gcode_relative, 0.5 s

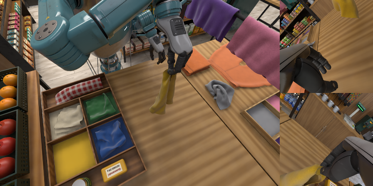R 550 -249 1098, 7 -5 -100, 79 -61 9, 0, tips 12 43 122, 18 53 125, 3 51 123. L 396 5 853, 9 -1 -100, -97 22 -9, 30, tips 15 -24 124, 21 -70 125, 4 -69 125. Base. Camera 599 -538 1379, -26 47 -85, 85 53 4

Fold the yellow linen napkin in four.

T1 G91 G1 X0.0 Y0.0 Z0.0 A0.0 B0.0 C0.0 S0.1
T2 G91 G1 X0.0 Y0.0 Z0.0 A0.0 B0.0 C0.0 S31.0
